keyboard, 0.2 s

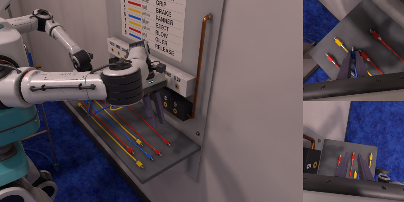R 28 539 725, 26 92 -28, -79 3 -61, 26. L -300 664 1126, 0 93 37, 100 0 1, 14. Camera 687, 0 53 85, 100 -1 0

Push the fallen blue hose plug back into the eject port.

L> r4 x14
